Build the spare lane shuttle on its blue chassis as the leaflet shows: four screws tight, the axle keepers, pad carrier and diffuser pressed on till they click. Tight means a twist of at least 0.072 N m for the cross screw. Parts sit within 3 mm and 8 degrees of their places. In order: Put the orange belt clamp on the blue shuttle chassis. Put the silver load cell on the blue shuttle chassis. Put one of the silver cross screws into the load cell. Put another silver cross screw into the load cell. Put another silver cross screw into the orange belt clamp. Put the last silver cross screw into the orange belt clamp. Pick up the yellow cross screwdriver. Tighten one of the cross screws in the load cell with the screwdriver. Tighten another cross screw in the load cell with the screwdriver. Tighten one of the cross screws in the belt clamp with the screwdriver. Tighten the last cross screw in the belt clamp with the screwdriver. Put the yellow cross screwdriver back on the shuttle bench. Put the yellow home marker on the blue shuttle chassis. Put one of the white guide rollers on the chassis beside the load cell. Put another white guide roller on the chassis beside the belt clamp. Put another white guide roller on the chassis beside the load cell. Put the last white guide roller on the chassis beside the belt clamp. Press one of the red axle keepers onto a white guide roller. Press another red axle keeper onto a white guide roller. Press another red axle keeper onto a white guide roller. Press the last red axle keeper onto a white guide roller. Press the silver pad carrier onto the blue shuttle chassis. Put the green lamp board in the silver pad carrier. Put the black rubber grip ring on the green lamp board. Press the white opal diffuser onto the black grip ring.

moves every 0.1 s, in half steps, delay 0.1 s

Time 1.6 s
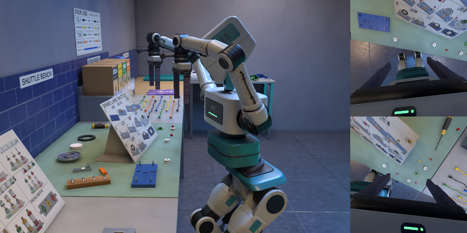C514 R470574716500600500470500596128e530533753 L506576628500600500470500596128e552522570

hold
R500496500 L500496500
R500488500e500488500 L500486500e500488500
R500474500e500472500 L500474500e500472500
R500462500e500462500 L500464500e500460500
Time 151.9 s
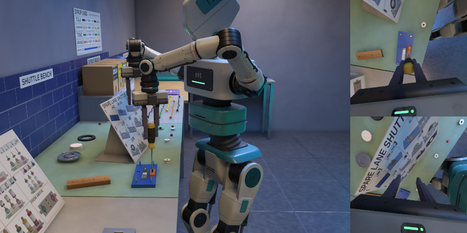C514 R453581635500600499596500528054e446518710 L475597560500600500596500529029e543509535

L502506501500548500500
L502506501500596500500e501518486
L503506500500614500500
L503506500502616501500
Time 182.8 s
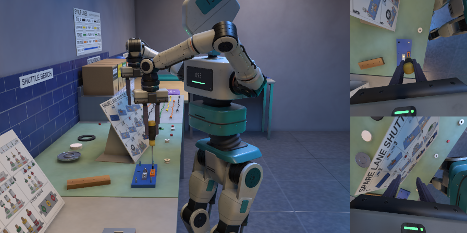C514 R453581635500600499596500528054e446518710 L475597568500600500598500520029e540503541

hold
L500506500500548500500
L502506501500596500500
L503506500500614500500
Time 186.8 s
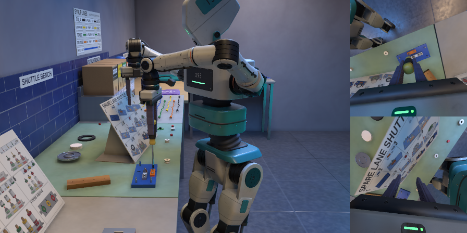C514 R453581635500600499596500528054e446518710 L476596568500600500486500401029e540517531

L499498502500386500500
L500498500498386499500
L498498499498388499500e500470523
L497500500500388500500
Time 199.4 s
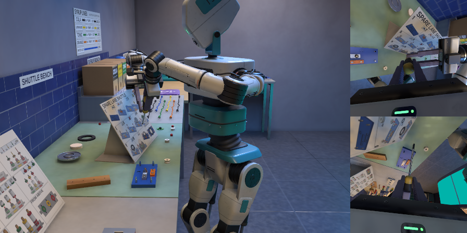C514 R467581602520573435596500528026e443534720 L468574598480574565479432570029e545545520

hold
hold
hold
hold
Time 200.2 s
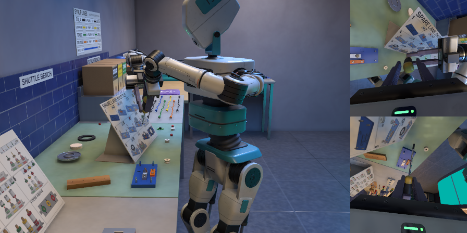C514 R467581602519574435596500528026e443534720 L468572596481574565479432571054e545545520

L517434442
R491492508501502498500 L515444451e518474496
R475480523506508495500e509492517 L508474476
R455468539513516490500e513486525
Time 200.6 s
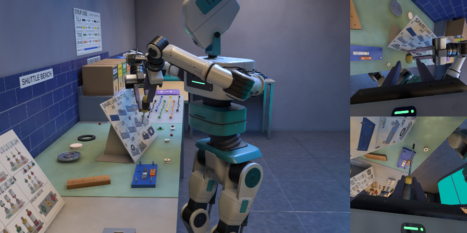C514 R465580603519574436596498527026e443534721 L471560585481573565479432570054e549540519

R440456552515522487500e517486528
R431450561519524485500e517486528 L500500500
R429448564519524485500e515482519
R427448563521526486500
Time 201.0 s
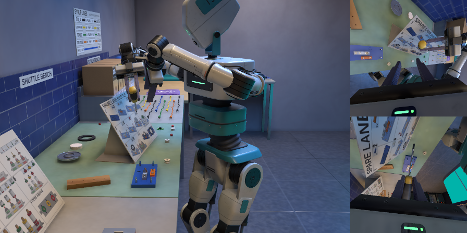C514 R452570615517580442598486510026e447531727 L471560585481574565479432571054e550540519

R426448564520528487500
R427446565520528487500 L509508504494500498500
R427446565520530487500 L526522512484500495500
R426446564521530489500 L541534519475500493500
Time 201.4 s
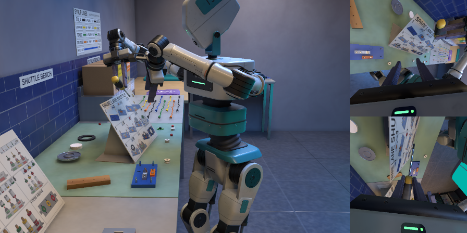C514 R436558629515585450596475487026e449528729 L473561586482576563478435573054e550540519

R427448563520530490500 L550542523470500490500
R427452565519530492500e505466481 L555544524467500490500
R425458571520530493500e504466478 L555544524466500489500
R432478576520532493500e503478487 L556544522466500489500
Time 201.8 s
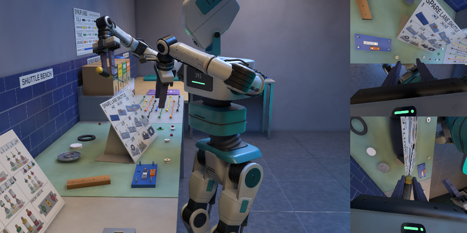C514 R420547644513591460588471463026e450522726 L484570591487589543475455586054e550535520

R441516581519532495500e504498508 L556542522466500489500
R452548586519532495500 L555540524466500489500
R462564586518532493500 L555540524466502489500
R468572581516532495500 L551538522470502490500e462462536
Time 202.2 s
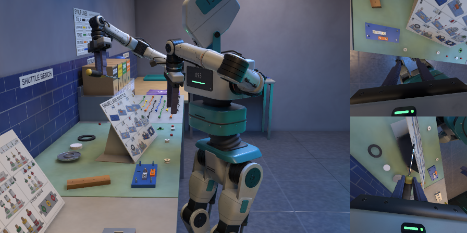C514 R409552662509595470575474439026e451521727 L496580596494598518472481594054e545528524

R472576579518532496500 L548534519473500489500
R472574579517532498500 L535522514480500493500
R472572579517532498500 L515510507
R474572581517532498500 L503502500498500499500
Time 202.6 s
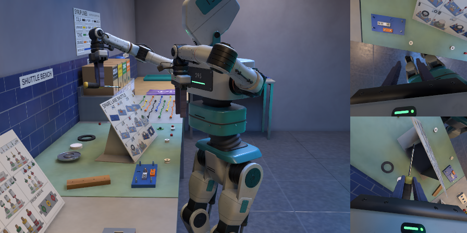C514 R402569679506598480557480420026e453529736 L505586600500600500472500596054e537520531

R475570582516532499500
R479568587517534501500e520524533
R485562592516534502500e522524534
R490556593515532504500e522530534
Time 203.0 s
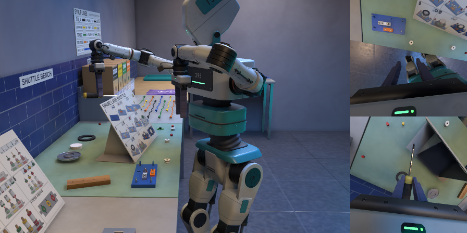C514 R397584698503600491534491407026e456535742 L505586600501600500471500596054e537520532

R493556595513532503500e523534533
R494556596512526501500e529528532
R496556595
R495554592
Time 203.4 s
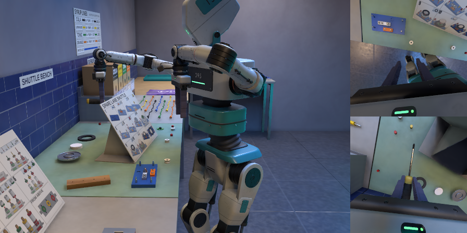C514 R396597719501600499514499401026e462542750 L505586599501600500471500596054e537520532

R495556592
R494564584
R496580568
R499592544
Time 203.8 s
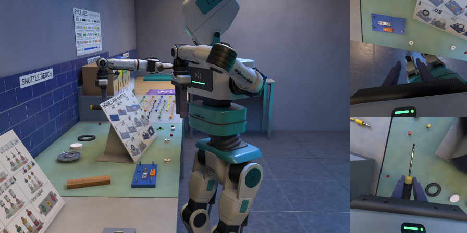C514 R395610738501600499515499401026e467548755 L505586600501600500471500596054e537520532

R499600522
R498592506
R500574500
R501546498
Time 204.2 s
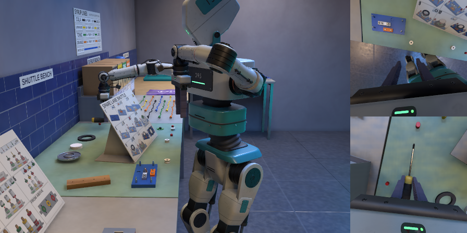C514 R395631742501600500515500401026e467550755 L505586599501600500471500596054e537520532

R500520500
hold
hold
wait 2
R501510498
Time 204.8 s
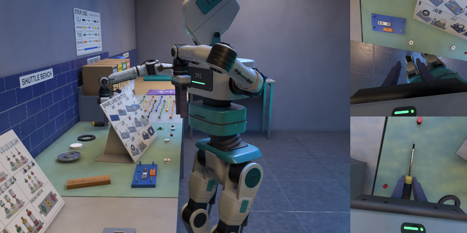C514 R395635742500600500515500401026e466550755 L505586599501600500471500596054e537520532

R501520498
R500520500
R500512500
R500506500
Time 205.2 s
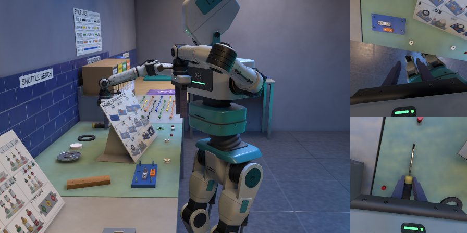C514 R395638742501600500515500401026e465550754 L505586599501600500471500596054e537520532

hold
hold
R500508500500500500519 L499500502
hold
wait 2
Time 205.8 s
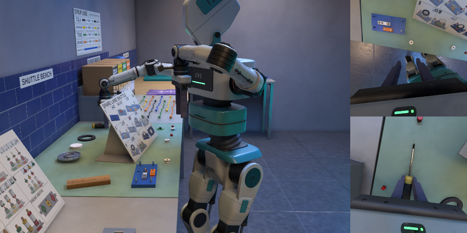C514 R395638742500600500515500401026e465550754 L505586600500600500471500596054e537520532

R500506500
hold
R500486500
R500466500
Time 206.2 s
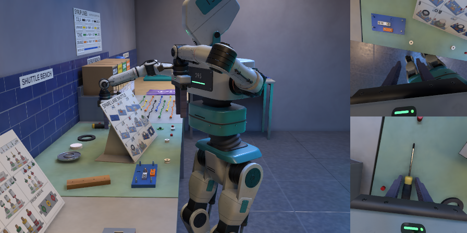C514 R395639742501600500515500401045e465550754 L505586600501600500471500596054e537520532

R506452499
R517454498500502500500
R536466492500518500500
R557480485500544500500
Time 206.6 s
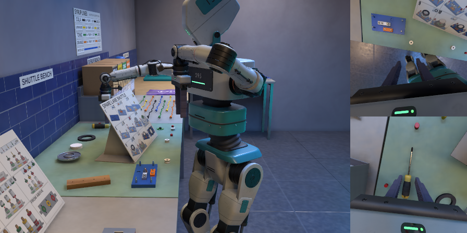C514 R397630742500600500512500401045e469551757 L505586600501600500471500596054e537520532

R571490483500562500487
R576496483498568499500
R578500484500570497500
R578502484500570497500
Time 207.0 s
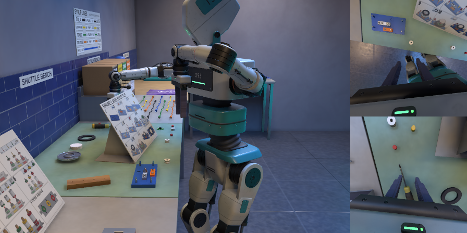C514 R413628738499600500467500406037e482556764 L505586600501600500471500596054e537520532

R577502481500568497500
R577500481498568499500
R577500481498570499500
R578502484500570497500e558522509
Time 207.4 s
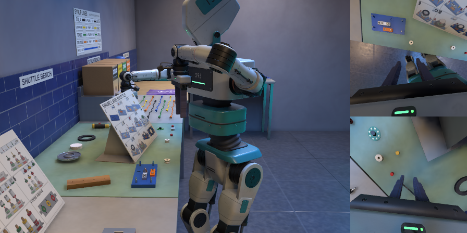C514 R429628734499600500424499435032e495560768 L505586600501600500471500596054e537520532

R576502483500568497500e556524505
R577502481498568499500e559520502
R568508484498560499500e554514501
R554516488500540497500e544510501
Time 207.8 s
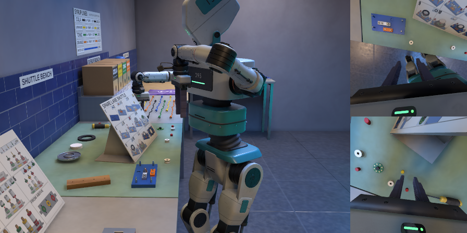C514 R446628730499600500402499481032e509565770 L505586600501600500471500596054e537520532

R533518493500522497500
R514510495
hold
hold
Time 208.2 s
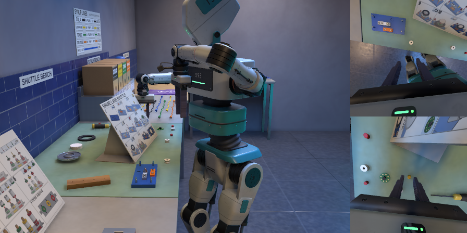C514 R452631729500600500400500495032e515566770 L505586600501600500471500596054e537520532

hold
R498514503
R495528504
R496534502
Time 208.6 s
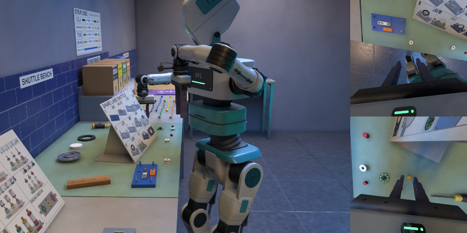C514 R452633729500600500400500495032e515566770 L505586600501600500471500596054e537520532

R499530502500500500468
R500520500e503506500
R500510500
R500504500
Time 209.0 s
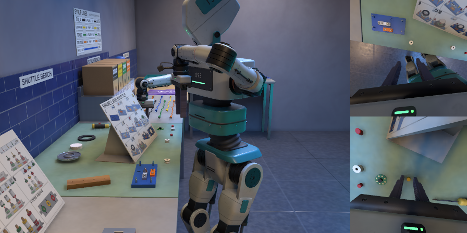C514 R451638729500600500400500495032e514566770 L505586600501600500471500596054e537520532

hold
hold
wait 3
R500476500
R500448500
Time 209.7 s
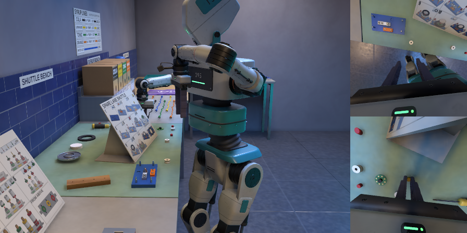C514 R451638729500600500400500495012e514566770 L505586600501600500471500596054e537520532

R500424500500496500500e497500500
R500408500500492500500e495490504
R500398500500490500500e485460506 L500500500
R501396498501488498500e483440509
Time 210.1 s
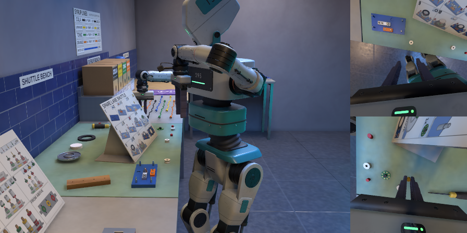C514 R451623729499600500400499492012e514565770 L505586600501600500471500596054e537520532

R504398485500488497500e477438507
R507400470500488497500e469440501 Le501500498
R514410453501488498500e458446498 Le500502500
R517420435498486499500e443466492
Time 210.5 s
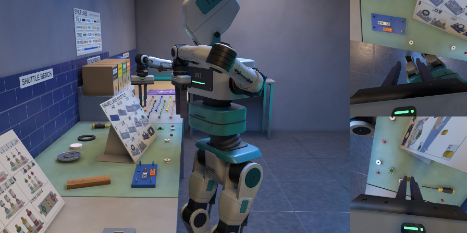C514 R452600726500600500401500484012e510552771 L505586600501600500471500596054e537520532

R518434421498486499500e418488485
R515446411498488499500
R510468402500488497500
R505488395500488497500
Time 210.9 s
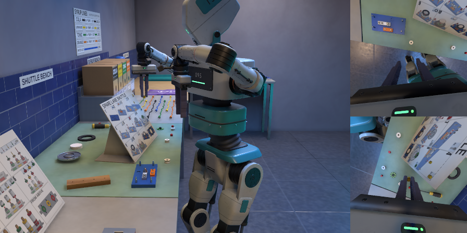C514 R456585710499600500403499474012e493548768 L505586600501600500471500596054e537520532

R499504393498488499500
R497510392497488500500
R496512394497486500500
R496510394498488499500
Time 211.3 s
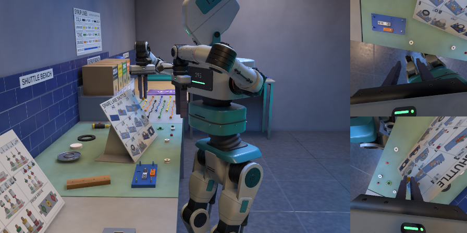C514 R456585688500600501406500466012e467548755 L505586600501600500471500596054e537520532

R496510394498488499500e419492405 Le500502500
R497512395497488500500e438476410
R497510395497488500500e451462412
R497510395497488500500e461454412
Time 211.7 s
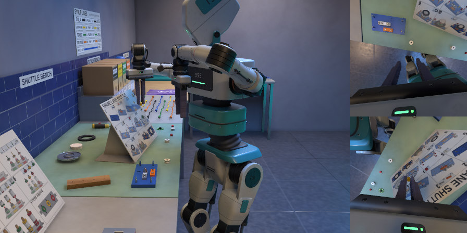C514 R455587664501600501410501457012e448546734 L505586600501600500471500596054e537520532

R493510394498488503500e470450414
R493512394498488503500e475464408
R495512395497488500500e478484403
R495510395497486500500e484494402
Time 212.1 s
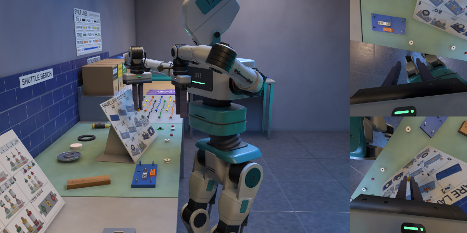C514 R454590641500600501414501449012e440537713 L505586600501600500471500596054e537520532

R495510395497486500500e491494403
R496512394497488500500e497500405
R495512395497488500500
R495516395497488500500
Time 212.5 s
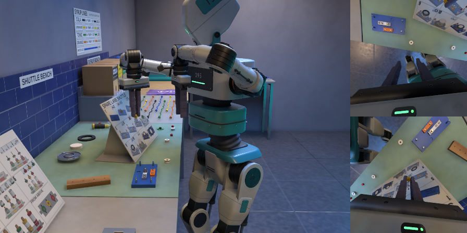C514 R454592618501600501419501441012e438536690 L505586600501600500471500596054e537520532

R499526399497488500500
R504540402496488502500
R508556413496488502500
R512566421497488500500
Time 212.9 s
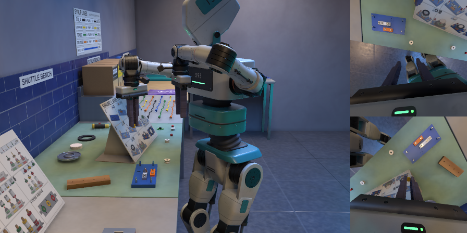C514 R454598596501600501425501434012e441538669 L505586600501600500471500596054e537520532

R514572425499488502500
R516574427499486502500
R516576429497486500500
R514574435497488500500
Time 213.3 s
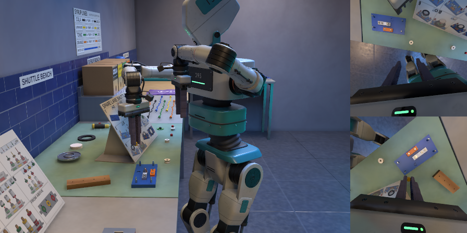C514 R458613579501600501432501427012e448546653 L505586600501600500471500596054e537520532

R510566454
R503554472497496500500
R498530489
R497510498
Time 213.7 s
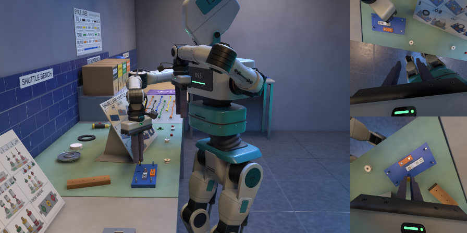C514 R461627569501600500436501423012e455554643 L505586600501600500471500596054e537520532

R498500499499500502500
hold
hold
R499510502
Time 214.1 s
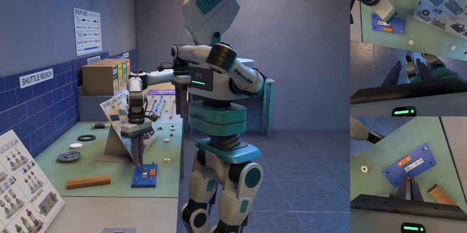C514 R461629568500600500437500423012e455554643 L505586600501600500471500596054e537520532

R500520503
R500524503
R500524503
R499522502
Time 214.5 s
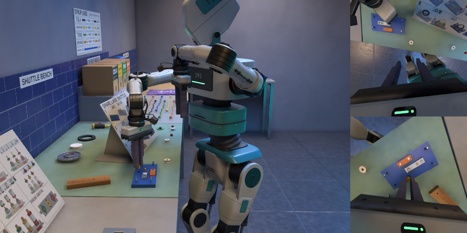C514 R461632569500600500437500423012e455556643 L505586600501600500471500596054e537520532

R500520500
hold
R500504500
hold
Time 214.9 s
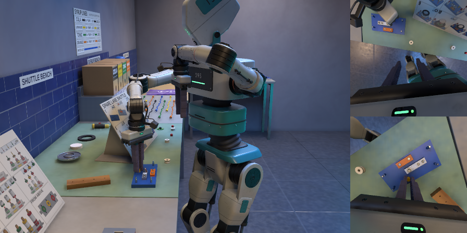C514 R461636569500600500437500423012e456558643 L505586600501600500471500596054e537520532

hold
R500502500500500500510
hold
hold
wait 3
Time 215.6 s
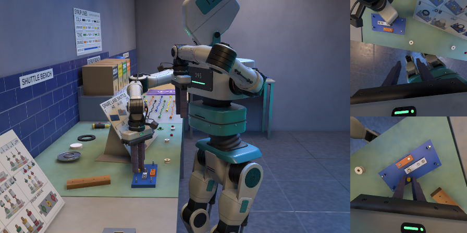C514 R461636569500600500437500423022e456558643 L505586600501600500471500596054e537520532

R500486500
R500464500
R500448500
R500444503
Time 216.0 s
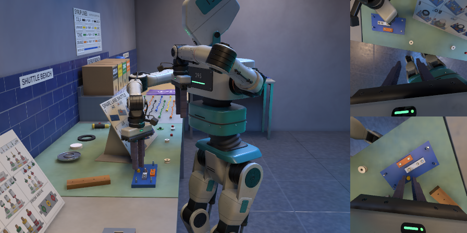C514 R461631569500600500437500423022e455556644 L505586600501600500471500596054e537520532

R500438513500496500500
R503426530501488498500
R509430554501482498500
R513446578500478500500
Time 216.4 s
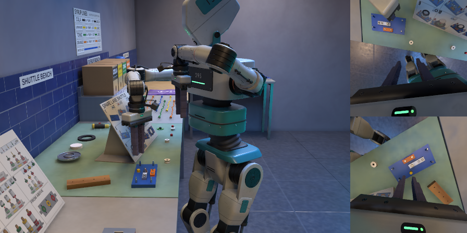C514 R461616573500600499441500419022e452549647 L505586600501600500471500596054e537520532

R515462592500476500500
R516470598503476500500
R518474599503476500500
R516474598501474498500
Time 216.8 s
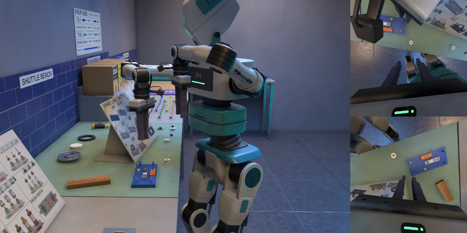C514 R465608593499600499457499410022e443544663 L505586600501600500471500596054e537520532

R513478588502478497500
R512484570504482498500
R509488544503488500500
hold
